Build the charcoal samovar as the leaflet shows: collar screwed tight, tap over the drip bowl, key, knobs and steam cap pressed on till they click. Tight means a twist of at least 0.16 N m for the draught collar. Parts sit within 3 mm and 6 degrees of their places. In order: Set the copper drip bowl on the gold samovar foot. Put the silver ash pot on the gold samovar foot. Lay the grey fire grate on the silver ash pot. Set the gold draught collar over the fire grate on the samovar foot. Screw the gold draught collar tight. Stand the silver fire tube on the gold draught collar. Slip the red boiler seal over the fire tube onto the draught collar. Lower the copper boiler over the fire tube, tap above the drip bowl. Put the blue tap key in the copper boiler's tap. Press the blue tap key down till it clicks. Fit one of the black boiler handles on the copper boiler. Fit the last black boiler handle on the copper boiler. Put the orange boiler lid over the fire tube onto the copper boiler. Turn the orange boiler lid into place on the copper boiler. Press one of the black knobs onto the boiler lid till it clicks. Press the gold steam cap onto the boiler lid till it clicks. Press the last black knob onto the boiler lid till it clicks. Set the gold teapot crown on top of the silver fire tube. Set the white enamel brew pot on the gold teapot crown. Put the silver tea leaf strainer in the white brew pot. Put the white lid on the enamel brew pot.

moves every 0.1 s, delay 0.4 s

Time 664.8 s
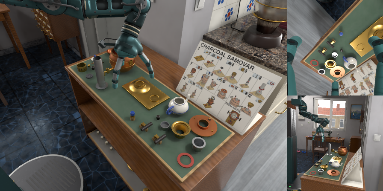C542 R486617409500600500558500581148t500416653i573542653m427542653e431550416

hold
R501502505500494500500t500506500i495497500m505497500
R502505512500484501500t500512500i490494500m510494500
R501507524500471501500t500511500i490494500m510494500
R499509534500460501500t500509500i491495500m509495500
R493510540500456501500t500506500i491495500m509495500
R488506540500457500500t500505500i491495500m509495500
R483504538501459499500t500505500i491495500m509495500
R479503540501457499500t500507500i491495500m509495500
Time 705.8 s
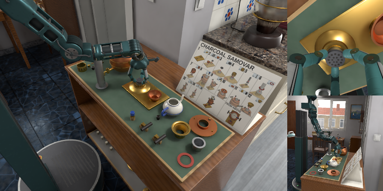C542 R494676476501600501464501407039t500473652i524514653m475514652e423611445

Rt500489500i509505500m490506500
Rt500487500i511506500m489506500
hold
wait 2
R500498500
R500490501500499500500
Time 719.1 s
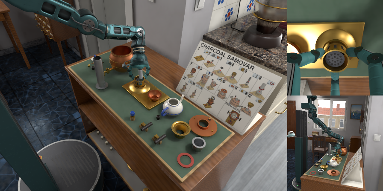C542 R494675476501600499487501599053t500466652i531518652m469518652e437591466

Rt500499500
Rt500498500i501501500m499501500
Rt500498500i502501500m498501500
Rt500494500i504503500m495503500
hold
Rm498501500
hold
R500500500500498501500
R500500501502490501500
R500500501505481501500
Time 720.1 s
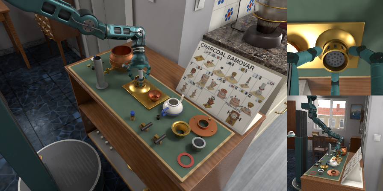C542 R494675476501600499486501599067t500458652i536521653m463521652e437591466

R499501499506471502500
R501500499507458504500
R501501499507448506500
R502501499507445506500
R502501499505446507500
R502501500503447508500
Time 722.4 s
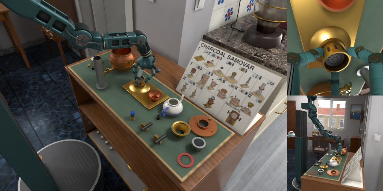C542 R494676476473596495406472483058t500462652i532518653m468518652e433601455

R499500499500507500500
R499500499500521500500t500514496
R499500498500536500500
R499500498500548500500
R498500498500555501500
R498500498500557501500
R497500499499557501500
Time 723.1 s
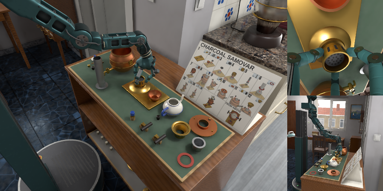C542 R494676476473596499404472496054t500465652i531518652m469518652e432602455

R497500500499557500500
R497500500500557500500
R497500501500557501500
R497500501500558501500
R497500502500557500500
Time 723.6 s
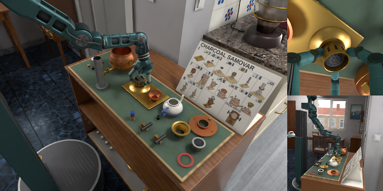C542 R494676476484596523444472578054t500465652i531518652m469518652e433601455

R498500502501557500500
R498500503501557500500
R499500503501558500500
R500500503501557500500
R500500503501557500500
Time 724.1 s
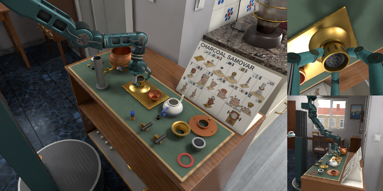C542 R494676476512596524541473587054t500465652i531518652m469518652e433600455

R501500503500557500500
R501500503500557500500
R502500503501557500500
R502500502501557499500
R503500502500558499500
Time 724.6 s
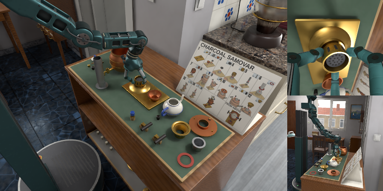C542 R493676476528596501596472506054t500465652i531518652m469518652e434600455

R503500501500557500500
R503500500500557500500
R503500500500557499500
R502500499500557499500
R502500499500557499500
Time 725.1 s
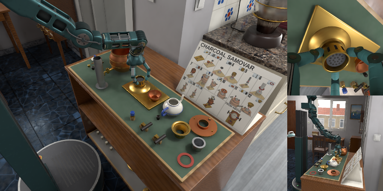C542 R493676477514596476552472419054t500465652i531518652m469518652e434600455

R502500498499557500500
R501500498499550500500
R501500499500538500500
R500500499500523500500
R500500500500510500500
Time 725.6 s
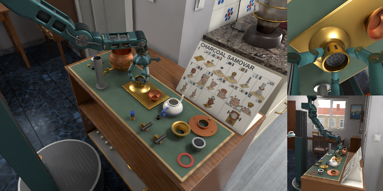C542 R494676477486596476454473416054t500465652i531518652m469518652e433601454

hold
R500500500499500500500
hold
hold
Rt500508498i490494497m510494497
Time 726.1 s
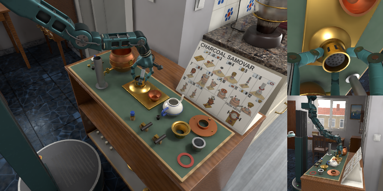C542 R494676476475596488414473456054t500465652i531518652m469518652e432601454

Rt500501500i499499500m501499500
Rt500499500i501500500m499500500
Rt500498500i501501500m499501500
Rt500498500i501501500m499501500
Rt500498500i502501500m498501500
Rt500496500i503502500m497502500
Rt500497500
hold
Rt500499500
R499500500500493500500i501501500
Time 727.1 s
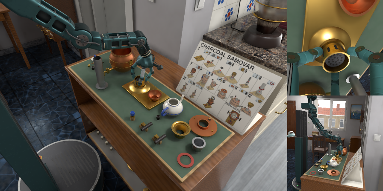C542 R494676476475596487414472456061t500461652i534519653m466519652e433601455

R499500501500479500500
R499500501500464500500
R498500501500452500500
R498500501500446500500m499501500
R498500501501443500500
R499499500501442501500
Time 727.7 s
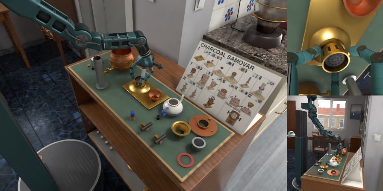C542 R494676476477596484421472445066t500458652i536521653m464521652e432601455

R499500499500443501500
R499500499500443500500
R498500499500443500500
R498500499500443500500
R499499499500443500500
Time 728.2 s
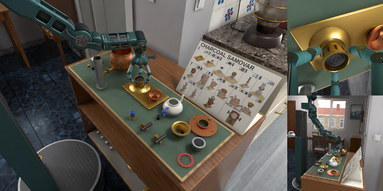C542 R493676477501596472503472404067t500458652i536521653m463521652e433601454

R500499498500443501500
R500500498500443501500
R500500498500443500500
R500500499500443500500
R500500499499443500500
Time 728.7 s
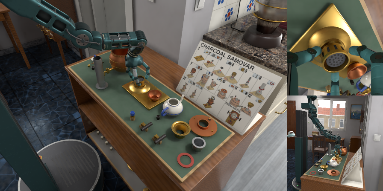C542 R493676476525596487585472456067t500458652i536521653m463521652e433601455

R501500499499442500500
R501500500500442500500
R502500500500443500500
R502500500500443500500
R502499500500442499500
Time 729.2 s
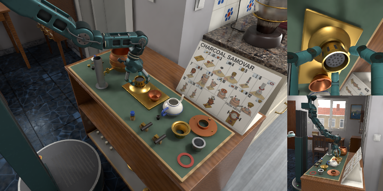C542 R494676476523596516580472553067t500458652i536521653m463521652e434600455

R501500501500443499500
R501500501499443499500
R501500501500443500500
R501500502500443500500
R501500502500443499500
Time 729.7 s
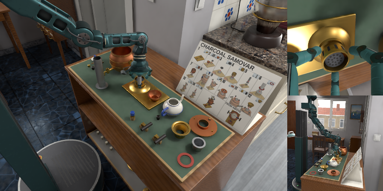C542 R494676476497596528491472595067t500458652i536521653m463521652e434600455

R500500501500444499500
R500500501500451499500
R500500501500463500500
R500500501500476500500
R501500500501489500500
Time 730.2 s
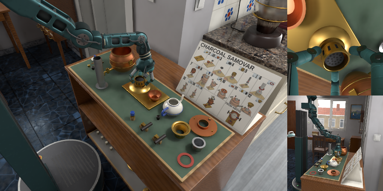C542 R494676476474596511412472538067t500458652i536521653m463521652e433601455

hold
R500500499
hold
Rt500505500i496497500m504498500
hold
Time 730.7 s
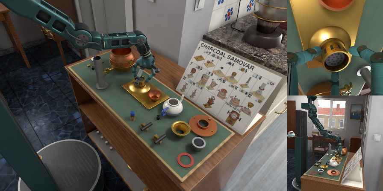C542 R494676477473596495406472482067t500458652i536521653m463521652e432601455

Ri496497500m504498500
Rt500504500i496497500m504498500
Rt500504500i496497500m504498500
Rt500499500i495497500m504498500
R499500500500507500500t500501500i499499500m501500500
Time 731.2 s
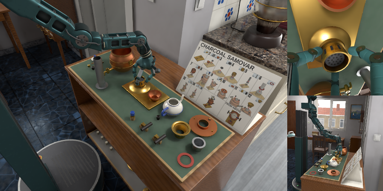C542 R494676476473596495406472482061t500462652i534520653m466520652e432601454

R499500499500521500500t500506498i492496497m507496498
R500501499500536500500t500513497i486492495m513492496
R499501498499548500500t500517495i481489492m518489493
R499500498499555500500
R498500499500557501500
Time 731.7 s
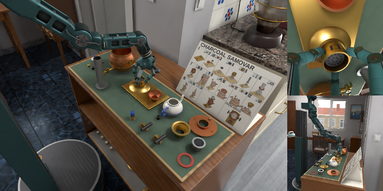C542 R494676476473596496405472486056t500463653i531518653m469518653e432601454

R498500499500557501500
R498500499500558501500t500515495
R497500500500558501500
R497500501500558501500
R498500501500557501500
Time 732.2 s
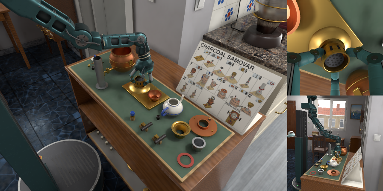C542 R494676476479596519428472563053t500465652i530517652m470517652e432601455

R498500502500557501500
R498500502500557500500
R498500502501557500500
R499500502501557500500
R499500503501558501500
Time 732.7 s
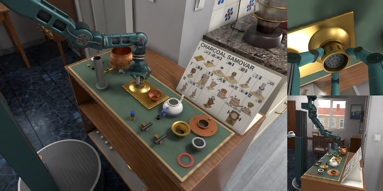C542 R494676476506596527521472594053t500465652i530517652m470517652e433600455

R500500503501557500500i483489494m516489494
R501500503501557500500
R501500503501558500500i483489494m516489494
R501500502500558500500i483489493m516489493
R502500502500557499500i483489493m516489493
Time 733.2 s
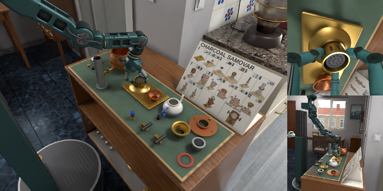C542 R493676476527596507593473526053t500465652i530517652m470517652e434599455

R502500502500557499500i483489493m516489494
R502500501501557499500i483489494m517489494
R502500500501558499500i483489493m517489493
R502500500500557500500i483489493m516489493
R502500500499557500500i483488493m516489494
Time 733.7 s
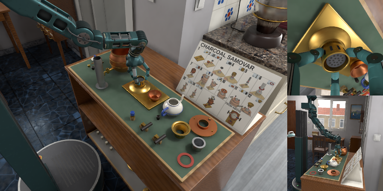C542 R493676476519596479568472432053t500465652i530517652m470517652e434599455

R502500499499557499500i483488493m516489494
R501500499500556499500i483488493m516489494
R501500499500550499500t500514496i483488493m516489493
R501500499500538500500i483488493m516489494
R500500500500524500500i483488493m516489494
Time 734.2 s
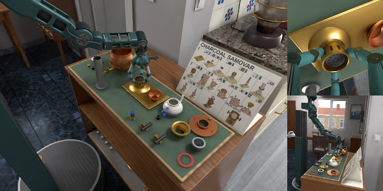C542 R494676477491596473473472408053t500465652i530517652m470517652e434600455

Ri483488493m516489494
R500500501499502500500i483488493m516489494
Ri483488493m516489494
Ri483488493m516489494
Rt500508498i490493497m509494497
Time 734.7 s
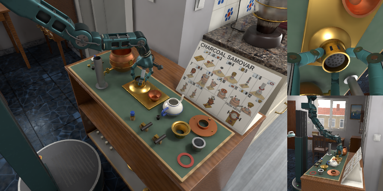C542 R494677476476596488415473454053t500465652i530517652m470517652e432601454

Rt500501500i499499500m501499500
Rt500499500i501500500m499500500
R500500500t500498500i501501500m499501500
Rt500498500i501501500m498501500
Rt500498500i502501500m498501500
Rt500495500i505503500m496503500
Rt500496500
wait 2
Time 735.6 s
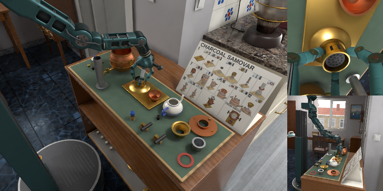C542 R494676476475596487414472456058t500462652i532519653m468519652e432601455

R500500500500494500500
R499500501500480500500
R499500501500466500500
R498500501500454500500
R498499501500447500500
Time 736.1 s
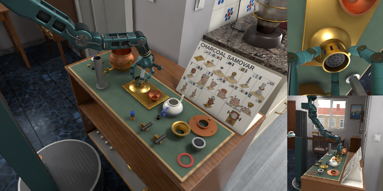C542 R494676476476596487415472455067t500458652i537521653m464521652e432601455

R498500501500444500500
R499500500500444500500
R499500500500444501500
R499500499500445501500
R498500499501445501500
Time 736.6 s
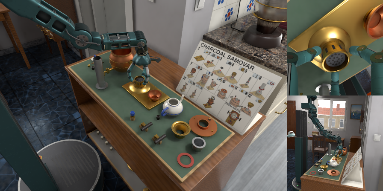C542 R494676477491596473469472409067t500458652i537521653m464521652e432601455

R498500498501445500500
R499499498500444500500
R499500498499444500500
R500500499500445500500
R500500499500444501500
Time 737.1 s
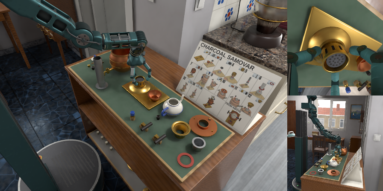C542 R493676477518596479563473427067t500458652i537521653m464521652e433600455

R500499498499445500500
R500500499499444500500
R500500499500444500500
R501499499500445500500
R502500499500445500500
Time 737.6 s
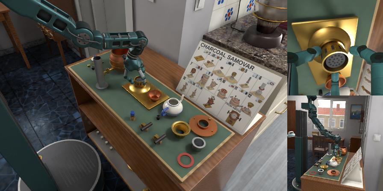C542 R494676476527596505594472518067t500458652i537521653m464521652e434600455

R502500500499444500500
R502500500499444500500
R501500501500444500500
R501500501500445500500
R501500501500445499500
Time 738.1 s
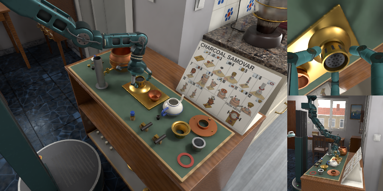C542 R494676476509596527533472590067t500458652i537521653m464521652e434600455

R501500502500444499500
R501500502500444500500
R501500502500445500500
R501500501500452499500
R500500500500464499500
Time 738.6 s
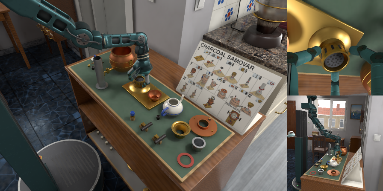C542 R494676476482596521439472574067t500458652i537521653m464521652e433600455

R500500500501477500500
R500500500501489500500
hold
hold
Rt500502500i498499499m502499500
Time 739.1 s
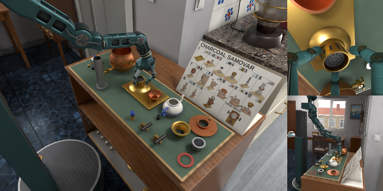C542 R494676476472596500404472504067t500458652i537521653m464521652e432601455

Rt500505500i495497499m504498500
Ri495497500
Rt500505500m504498500
Rt500505500i496498500m504498500
R500500500t500499500i496498500m504498500
R500500500500502500500i499500500m504498500
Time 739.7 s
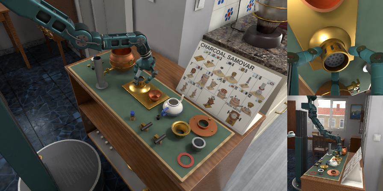C542 R494676476472596500404472498062t500461652i534520652m466520652e432601455

R499500499500514500500t500505498i494497498m506497498
R499500499500529500500t500512497i487492496m512493496
R500501498500543500500t500517496i481489493m518490493
R499500498500552501500t500516496
R498500498499556501500
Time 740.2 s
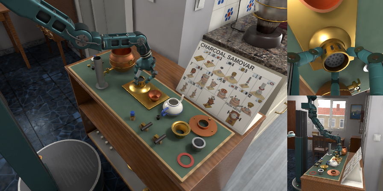C542 R494676476472596501404472502057t500462652i532518653m469518653e432601455

R498500499499557501500
R498500499500557500500m518490493
R497500500500558500500
R497500500500557501500
R498500501501557501500
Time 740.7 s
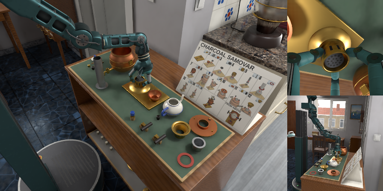C542 R494676476483596522440472575053t500464652i529517652m471517652e433601455

R498500501501557501500
R498500501500557501500
R498500502500557500500
R498500502501557500500
R499500502501557500500
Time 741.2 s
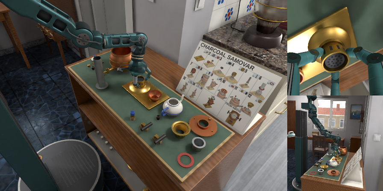C542 R494677476511596525537472589053t500464652i529517652m471517652e433600455

R500500503501556500500
R500500503501557500500
R500500503501557500500
R501500502500557499500
R501500502500557499500
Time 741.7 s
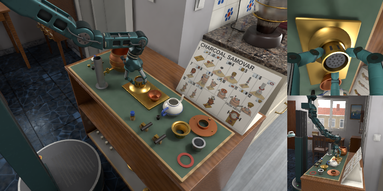C542 R493677476527596502596473511053t500464652i529517652m471517652e434599455

R502500502500558499500
R502500501500558499500
R502500501500557499500i482491493
R502500500500557499500i482491493
R502500500500552499500i482491493
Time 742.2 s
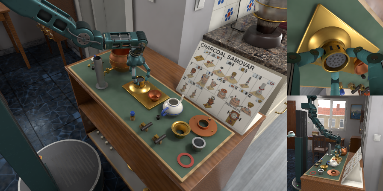C542 R493677476515596477556472422053t500464652i530517652m471517652e434600455

R502500500499546499500i482491493
R502500500499537499500i482491493
R501500500499529499500i482491493
R501500500499524499500i482491493
R501500500499522499500i482491493
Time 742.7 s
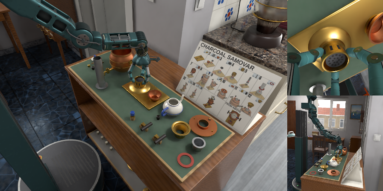C542 R494677476488596475463472411053t500464652i530517652m471517652e433600454

R501500500499521499500i482491493
R501500499499519500500i482491493
R501500499499513500500i481491493
Ri480491493m517491493
Ri479491494m518490493
